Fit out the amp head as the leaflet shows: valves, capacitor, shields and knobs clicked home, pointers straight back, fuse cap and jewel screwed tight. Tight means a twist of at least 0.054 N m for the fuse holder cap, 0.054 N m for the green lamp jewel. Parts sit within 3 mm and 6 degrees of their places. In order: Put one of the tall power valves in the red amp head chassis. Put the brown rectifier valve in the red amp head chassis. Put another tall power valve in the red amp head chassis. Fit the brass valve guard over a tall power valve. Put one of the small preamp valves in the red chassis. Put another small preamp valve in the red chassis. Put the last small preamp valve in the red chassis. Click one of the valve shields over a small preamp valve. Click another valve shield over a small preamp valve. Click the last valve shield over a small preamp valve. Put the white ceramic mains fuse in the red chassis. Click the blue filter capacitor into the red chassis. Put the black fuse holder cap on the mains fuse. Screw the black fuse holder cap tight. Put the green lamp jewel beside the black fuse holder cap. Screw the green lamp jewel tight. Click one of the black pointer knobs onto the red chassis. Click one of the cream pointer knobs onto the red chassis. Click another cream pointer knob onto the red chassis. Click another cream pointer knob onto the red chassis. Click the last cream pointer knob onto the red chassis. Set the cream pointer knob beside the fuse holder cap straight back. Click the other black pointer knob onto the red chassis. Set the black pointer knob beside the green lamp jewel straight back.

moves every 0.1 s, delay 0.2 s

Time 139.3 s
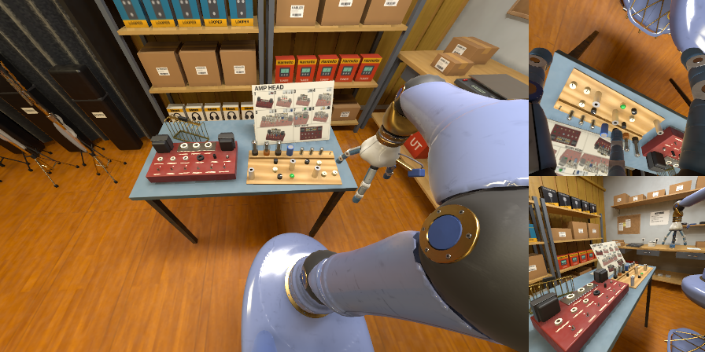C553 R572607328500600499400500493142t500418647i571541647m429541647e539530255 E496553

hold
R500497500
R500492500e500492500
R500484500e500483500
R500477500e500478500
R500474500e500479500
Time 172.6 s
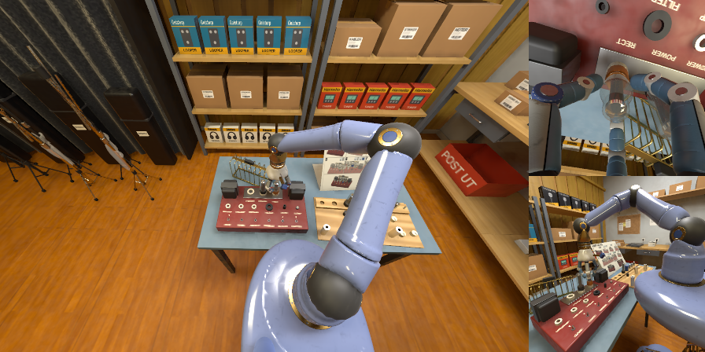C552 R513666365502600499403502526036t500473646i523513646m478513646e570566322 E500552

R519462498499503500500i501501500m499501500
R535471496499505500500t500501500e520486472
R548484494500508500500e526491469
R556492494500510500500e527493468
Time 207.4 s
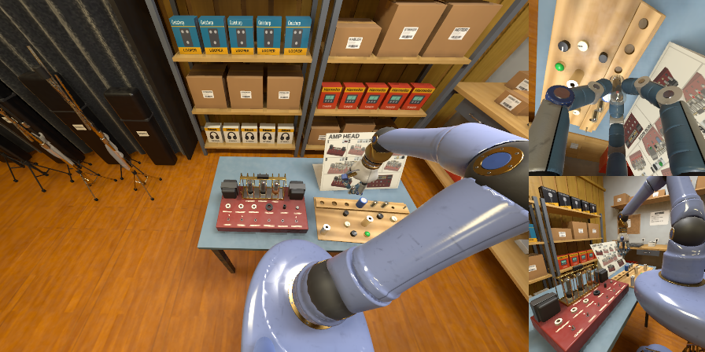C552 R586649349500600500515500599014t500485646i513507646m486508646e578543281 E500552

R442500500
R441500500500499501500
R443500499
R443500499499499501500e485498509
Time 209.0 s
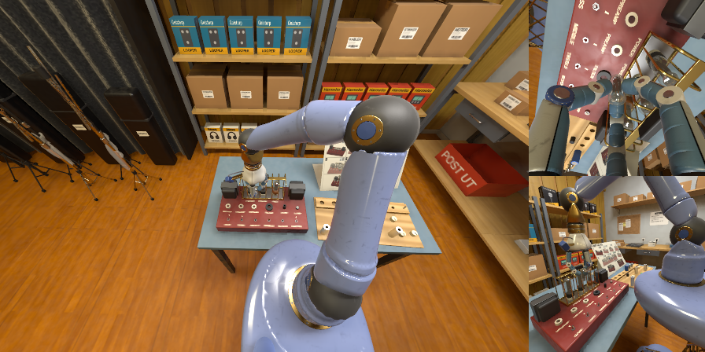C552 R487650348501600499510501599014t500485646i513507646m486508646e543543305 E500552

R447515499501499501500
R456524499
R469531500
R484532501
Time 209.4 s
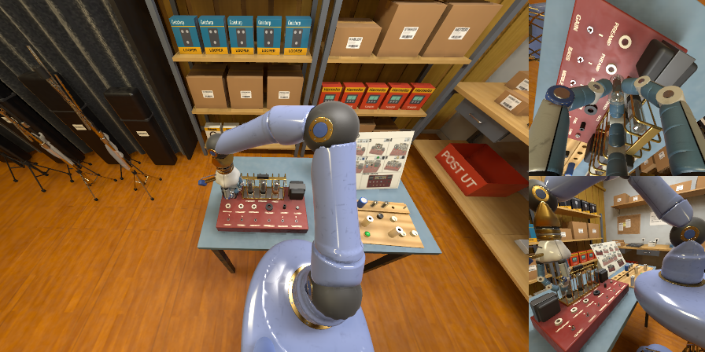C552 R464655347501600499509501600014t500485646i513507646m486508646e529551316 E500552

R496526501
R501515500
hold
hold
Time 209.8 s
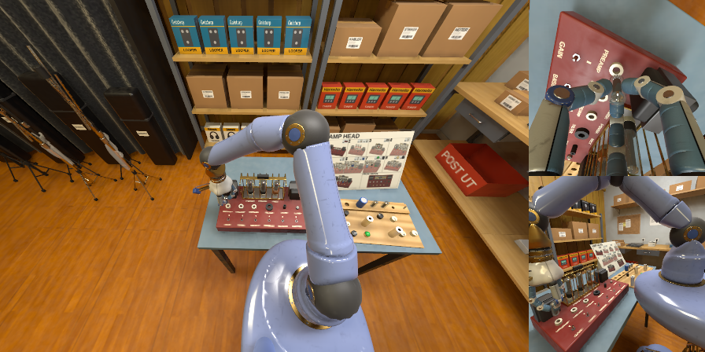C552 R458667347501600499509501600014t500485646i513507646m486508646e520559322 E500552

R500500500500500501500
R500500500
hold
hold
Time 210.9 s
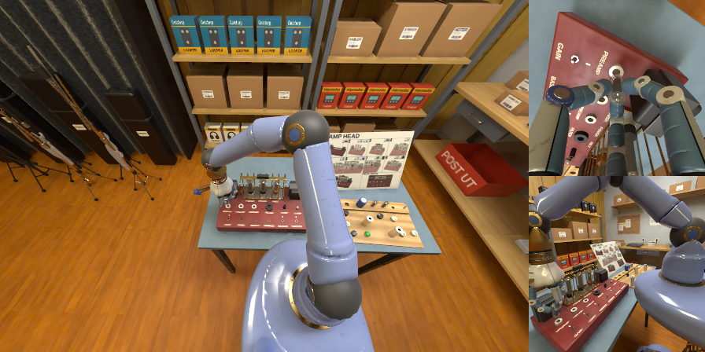C552 R458668347499600499509501600014t500485646i513507646m486508646e520559322 E500552

R500505498
R500505499
R500504501
R499503502
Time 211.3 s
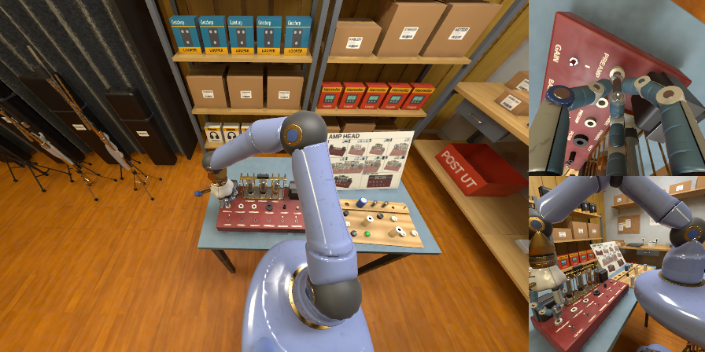C552 R458670347499600500509500600014t500486645i513507646m486508646e519559323 E500552

R499503502
R500503501
R500504500
R501505499e500504503
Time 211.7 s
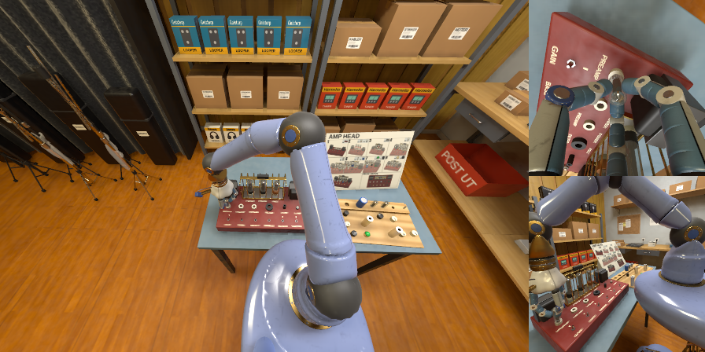C552 R458672347499600500509500600014t500486645i513507646m486508646e519561323 E500552

R501506500e500504504
R500507500e498504503
R500507500500500499500e497504502
R500507500
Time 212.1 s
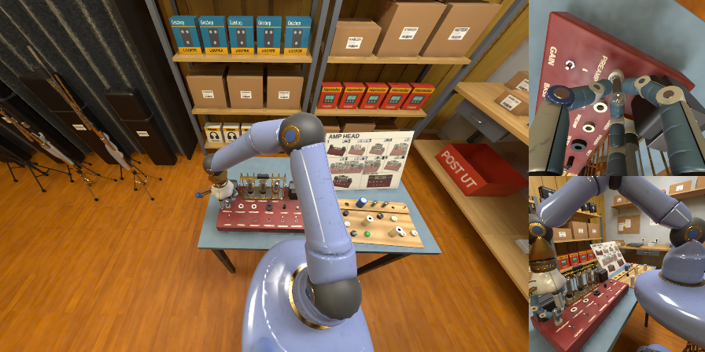C552 R458673347499600500509500600014t500486645i513507646m487508646e519561324 E500552

R501508501
R500500501
Ri479488487m520488488
hold
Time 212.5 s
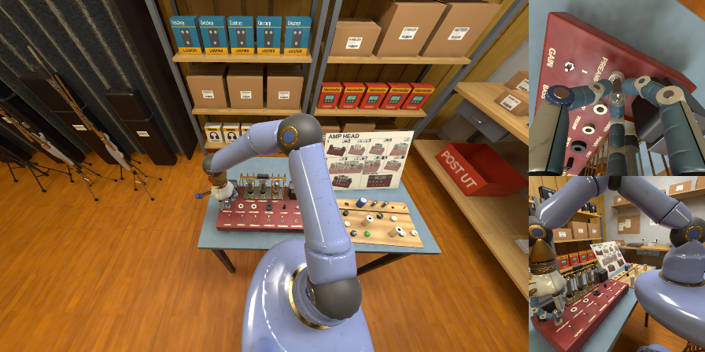C552 R457674348500600500509500600014t500486645i513507646m486508645e518562325 E500552

hold
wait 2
R501499500
R501498500
hold
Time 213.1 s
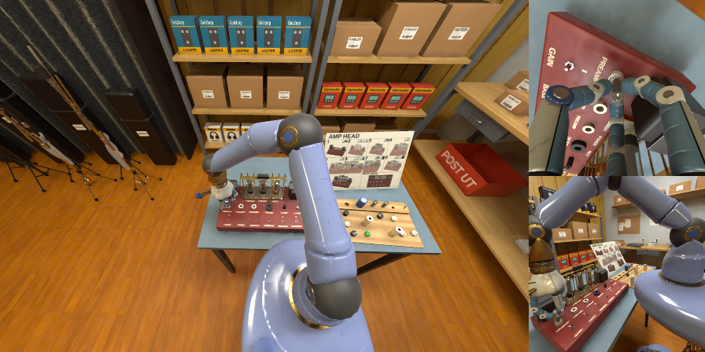C552 R458674347500600500509500600014t500486645i513507646m486508646e518562324 E500552

hold
Rt500508496i489494494m511494494
Rt500500499i499500500m501500500
Rt500499500i501500500m499500500
R500498500t500499500i501501500m499501500
R500496500t500499500i501501500m499501500
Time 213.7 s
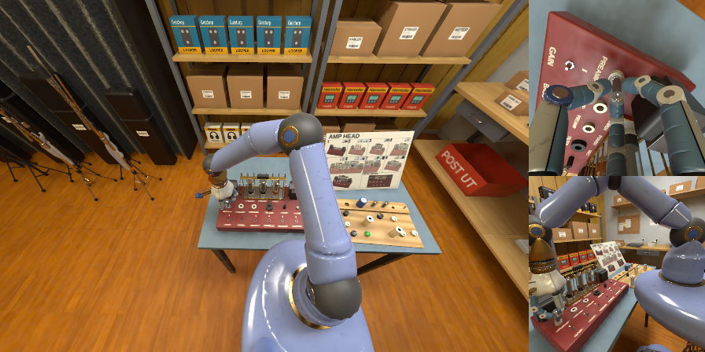C552 R458673347500600500509500600017t500484646i514507647m485509647e518562324 E500552

R500491500t500498499i502501499m498501499
R500482500t500493500i506504500m495503500
R501472500
R506461500t500496501
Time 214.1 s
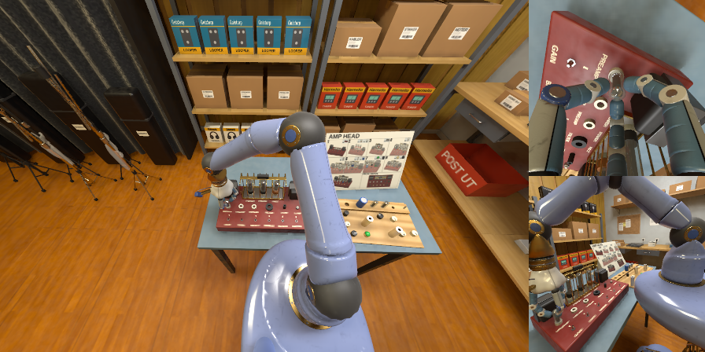C552 R458671347500600500509500600021t500482645i516508646m483510646e519561323 E500552

R513454500
R527458500t500499501e528476479
R540468500e533478478
R551482502499501500500e534480477
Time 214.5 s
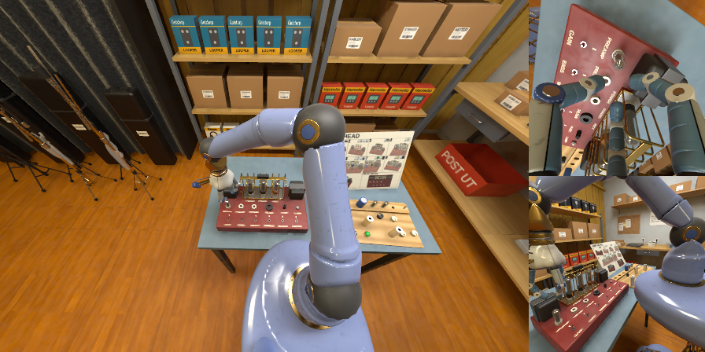C552 R462654348500600501509499600032t500476646i521512647m479512647e524552317 E500552

R557493502e532483477
R558499501499501499500e529486478
R558500501e526488477
R558500501e523489476
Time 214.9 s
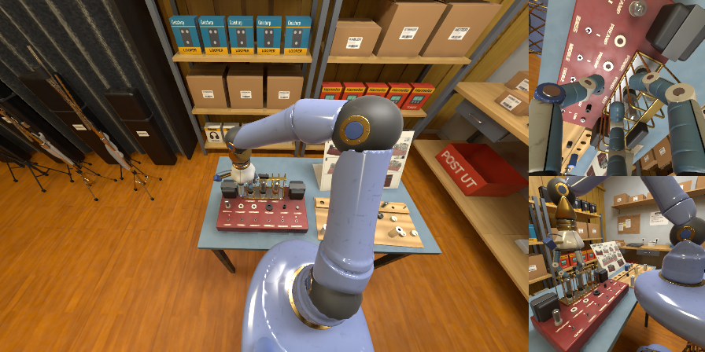C552 R483647348499600501510499600033t500475647i522512647m479512647e538544307 E500552

R558500502500501499500e520491477
R557500502
R558500501
R558500501499501499500
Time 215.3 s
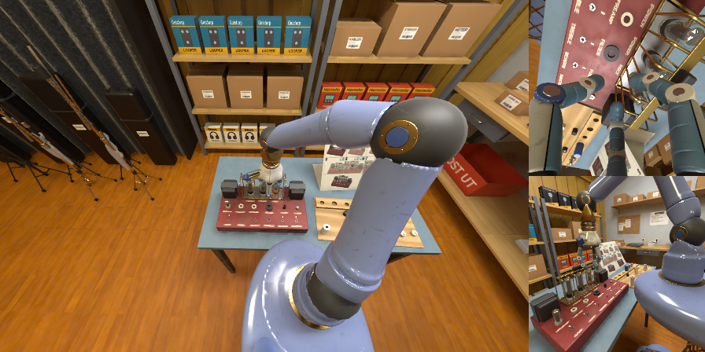C552 R508647349499600501511499599033t500475647i522512647m479512647e549539296 E500552

R557500501
R557500502500501499500e516499487
R557500501500501499500e518501489
R558500501
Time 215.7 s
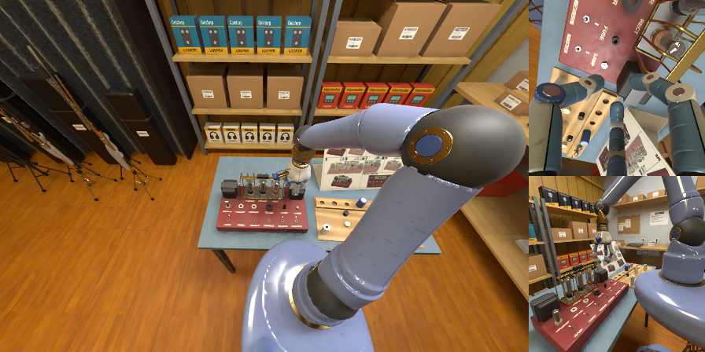C552 R533647349499600500512500599033t500475647i522512647m479512647e555536288 E500552

R557500502500501499500
R557500502
R558500501500501499500
R558499501e524509496
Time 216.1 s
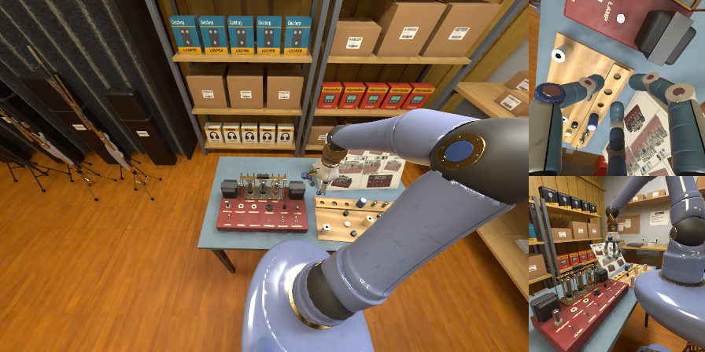C552 R557647350499600500513500599033t500475647i522512647m479512647e563537284 E500552

R557499501500501499500
R558500501
R557500502500501499500
R558500502
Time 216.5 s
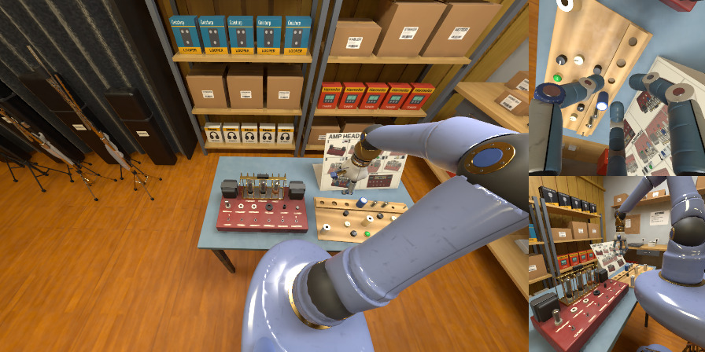C552 R582647350499600500514500599033t500475647i522512647m479512647e572541281 E500552

R556500501500501499500e526517500
R557500501e528519500
R557500502500501499500
R557501502
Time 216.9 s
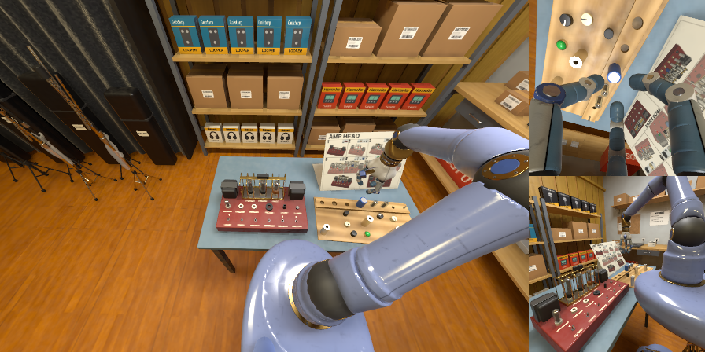C552 R606647351499600500515500599033t500475647i522512647m479512647e584547281 E500552

R555504502
R551516502500501499500
R544528502
R531539502e522531508
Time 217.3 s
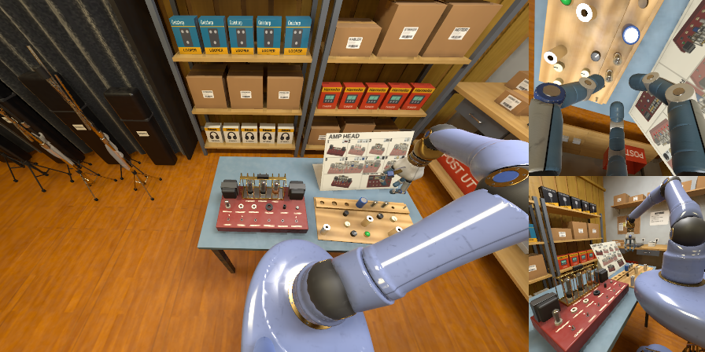C552 R631648351499600500516500599033t500475647i522512647m479512647e594556283 E500552

R518544501
R508540501
R502530502
R500516501
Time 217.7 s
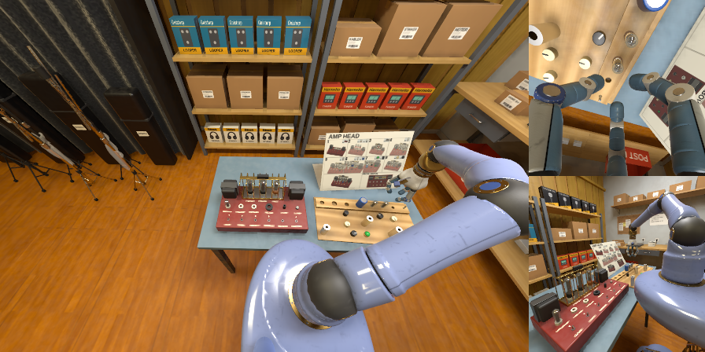C552 R642665351499600499517501599033t500475647i522512647m479512647e604570287 E500552

hold
hold
hold
hold
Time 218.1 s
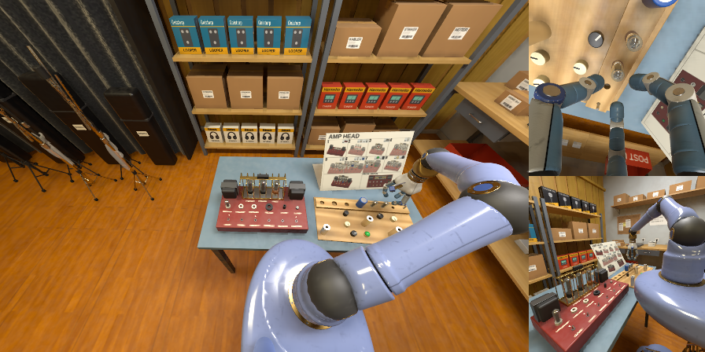C552 R643671351500600500517500599033t500475647i522512647m479512647e606573288 E500552

hold
R500509501
R500519501500501500500
R500525500
R500524500
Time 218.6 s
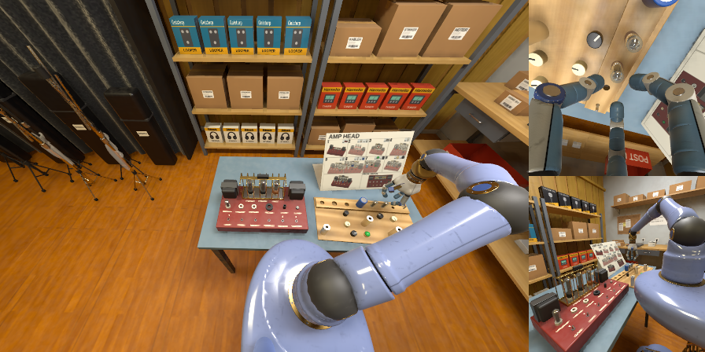C552 R643674352500600500517500599033t500475647i522512647m479512647e606574289 E500552

R499520500
R500515500
R500508500
hold
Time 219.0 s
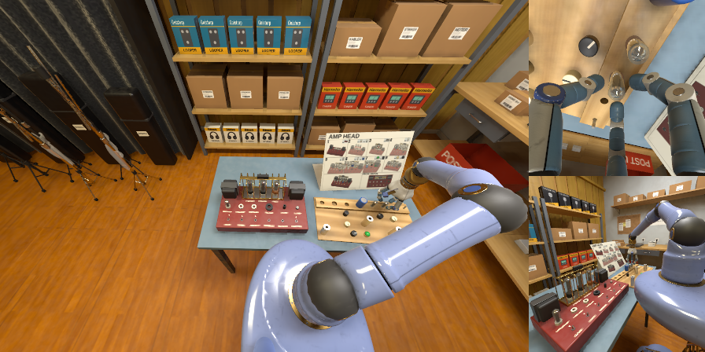C552 R643683352500600500518500598033t500475647i522512647m479512647e608579291 E500552

hold
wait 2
Rt500503500i497499500m502498500
Rt500506500i495497500m504497500
Ri495497500m504497500
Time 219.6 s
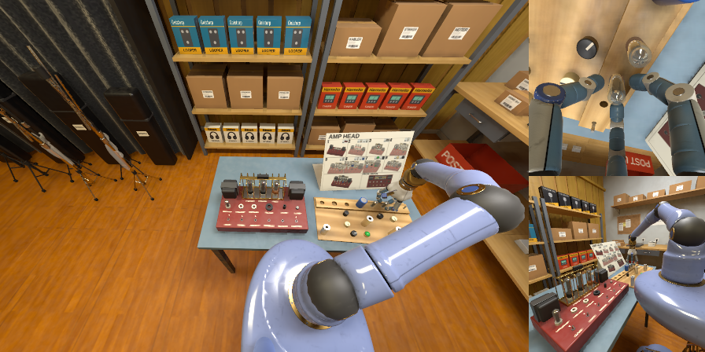C552 R643684352500600500518500598033t500475647i521512647m479512647e608580291 E500552

Rt500506500i495497500m505498500
Rt500506500i494497500m505498500
Rt500506500i494497500m505498500
Rt500501499i498499499m501499499
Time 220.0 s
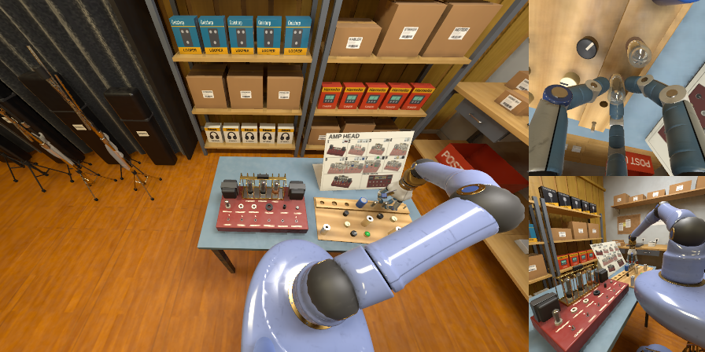C552 R643684352500600500518500598020t500483647i516509647m484509647e608580291 E500552

Rt500507496i491495494m509494495
Rt500513493i483490489m517490490
Rt500518491i478487486m522487486
Rt500517491m522488486
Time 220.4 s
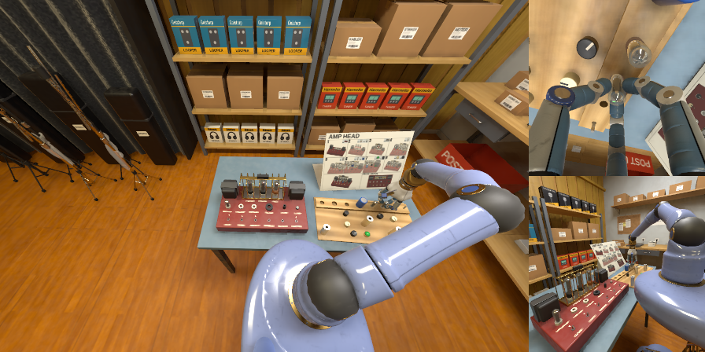C552 R643684352500600500518500598016t500485646i513508647m485508647e608580291 E500552

hold
Ri480488487
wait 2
R500488500
R499475500e497488493
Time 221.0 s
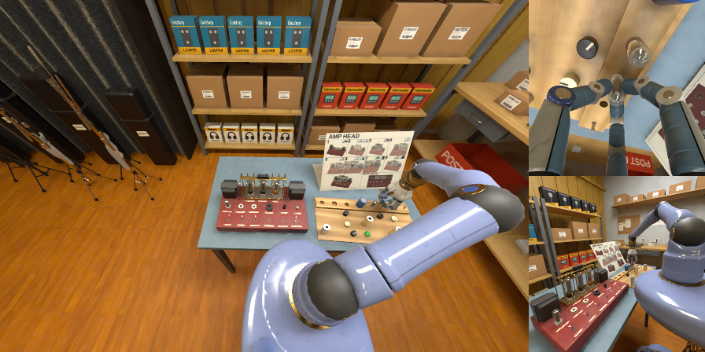C552 R643684352500600500518500598014t500486646i513507646m486508646e608580291 E500552

R495463499
R490456499
R480453499
R471454499500499501500
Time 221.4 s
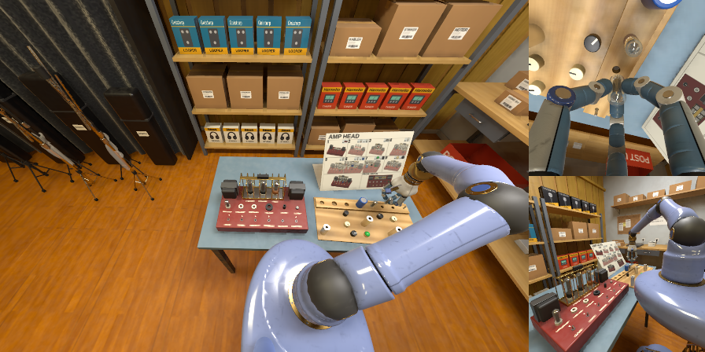C552 R641673352500600500518500598014t500486646i513507646m486508646e606575289 E500552

R462460499
R454469499e476470490
R448478499499499501500e475473492
R445485498e475476494
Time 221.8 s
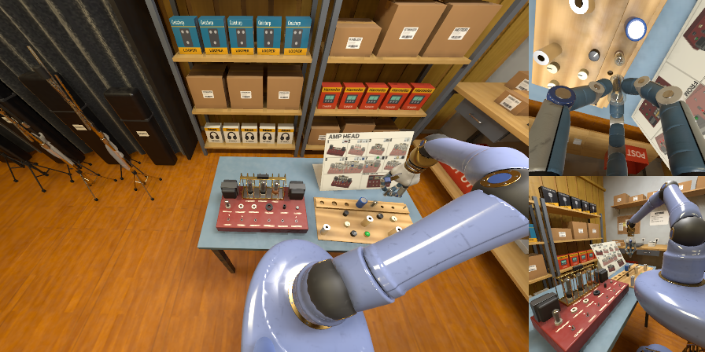C552 R628655351500600500517499599014t500486646i513507646m486508646e597560285 E500552

R444492499500499501500
R443496499500499501500
R442499499
R442500499499499501500
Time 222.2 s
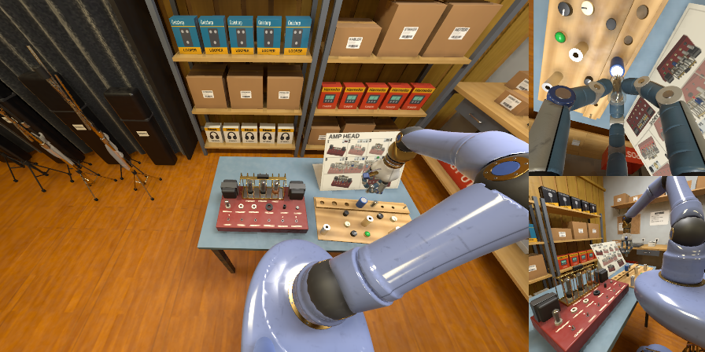C552 R605649351501600500516499599014t500486646i513507646m486508646e586549282 E500552

R443500498e479488501
R443500499500499501500
R443500499500499501500
R443500499500499501500
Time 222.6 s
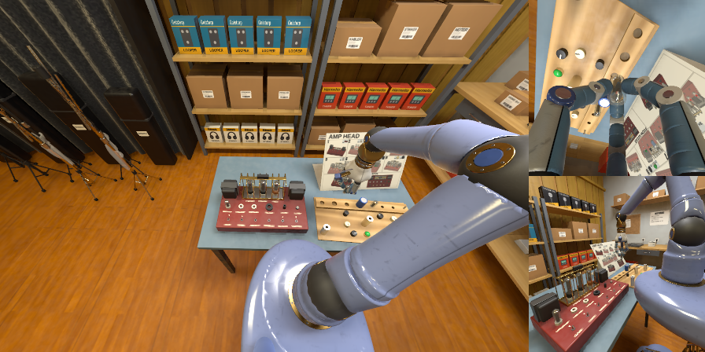C552 R581649350501600500515500599014t500486646i513507646m486508646e575542282 E500552

R443500498500499501500
R443500498e483496506
R444500499500499501500
R444500499i479490487
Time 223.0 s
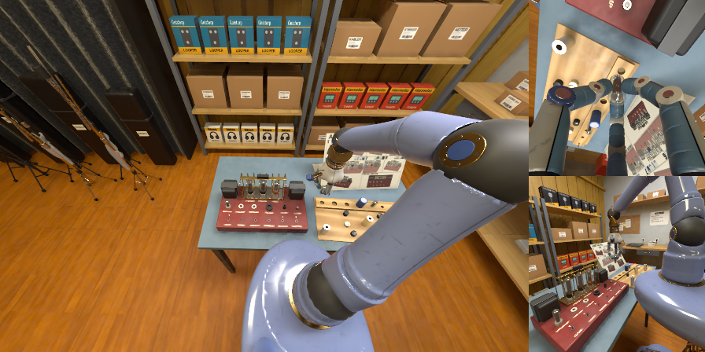C552 R556649349501600500513500599014t500486646i513507646m486508646e564538284 E500552

R443500499500499501500
R443499498500499501500
R443499498500499501500
R443500499500499501500e488505519
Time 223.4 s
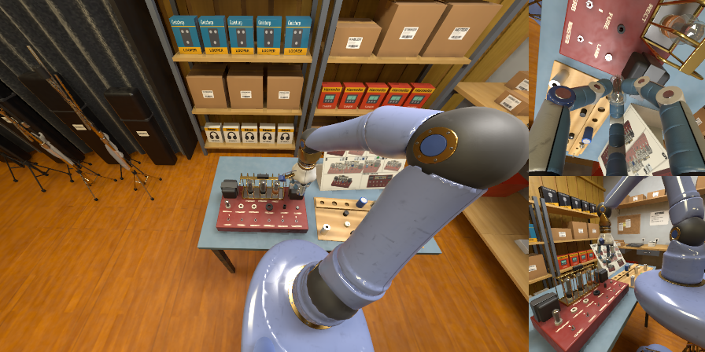C552 R532649349501600500512500599014t500486646i513507646m486508646e557537288 E500552

R443501499e488507522
R444501499500499501500
R443503498
R444505498500499501500
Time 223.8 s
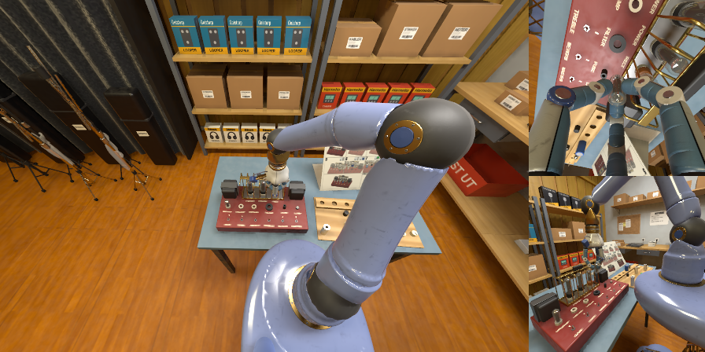C552 R508649348501600500511500599014t500486646i513507646m486508646e550539296 E500552

R445509498
R448515499500499501500
R457525499e477521529
R470532499
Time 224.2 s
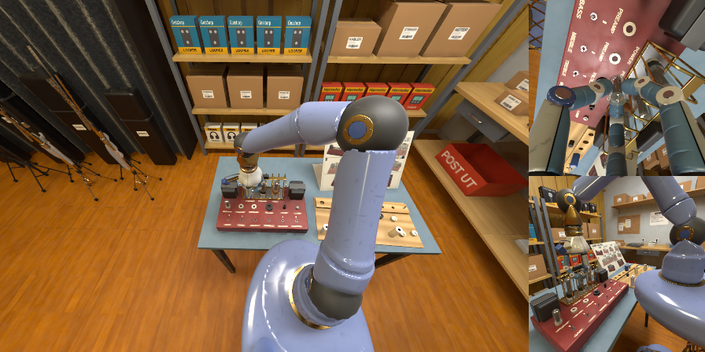C552 R484652347501600499510501600014t500486646i513507646m486508646e540543307 E500552

R485531500
R495525500
R500515500
R501505500501500501500
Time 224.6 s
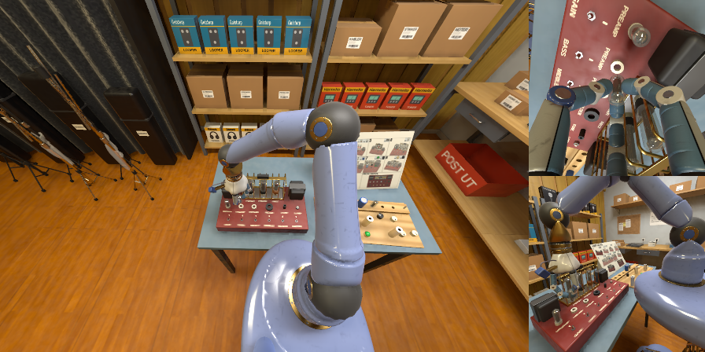C552 R473665347501600499509501600014t500486646i513507646m486508646e531552317 E500552

hold
hold
hold
hold
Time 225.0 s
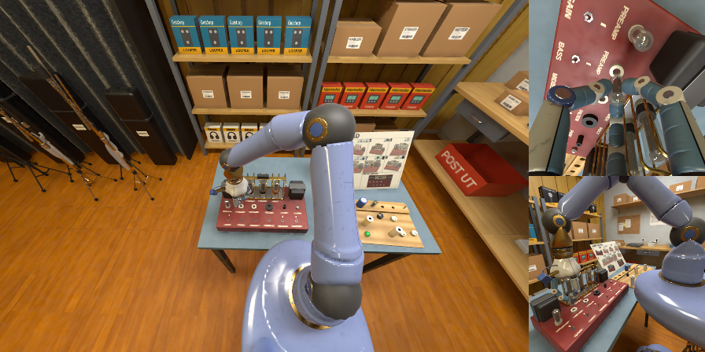C552 R473667347500600500509500600014t500486646i513507646m486508646e530553319 E500552

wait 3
R501501500
R501503500
R500505499500500499500m523488485
R499506499
R499505499501500499500
R501505499
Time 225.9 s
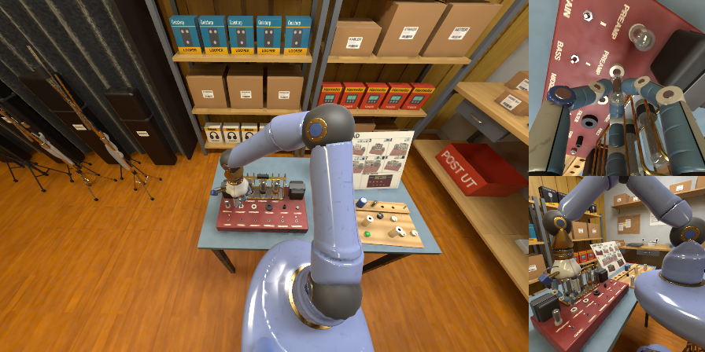C552 R473668347500600500509500600014t500486646i513507646m486508646e529554319 E500552

R501505499
R500504500
R499503501
R499502502
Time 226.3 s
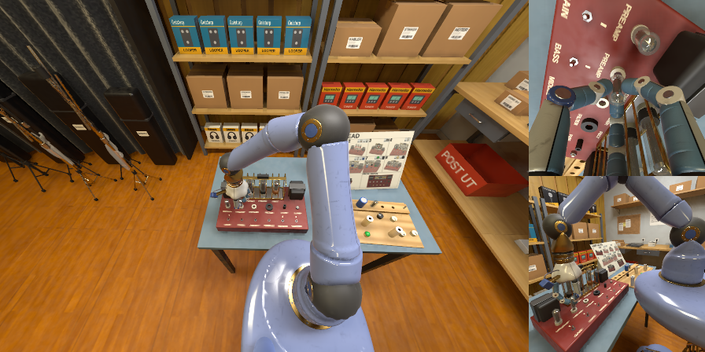C552 R473671346501600501509499600014t500486646i513507646m486508646e528554320 E500552

R500503501
R501504500
R500505500
R500506500
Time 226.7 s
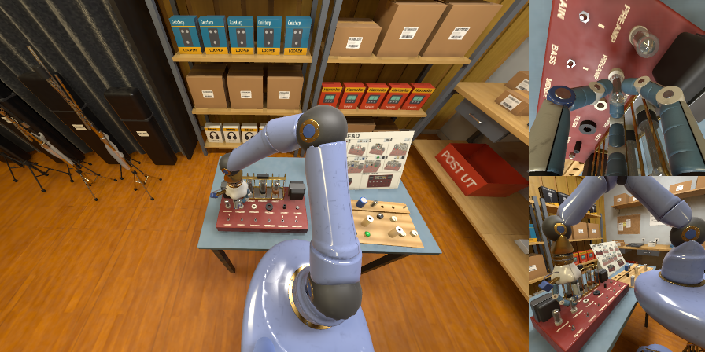C552 R473672347501600501509499600014t500486646i513507646m486508646e527555321 E500552

R501506500
R501507500
R500507500
R501507501
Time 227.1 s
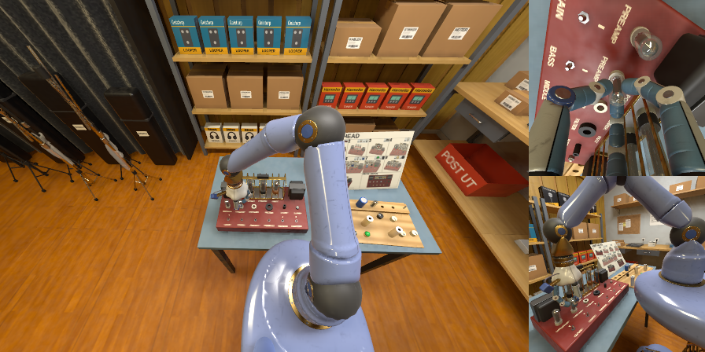C552 R473674347501600501509499600014t500486646i513507646m486508646e527556321 E500552

R500500501
Ri479488487m521488488
hold
hold
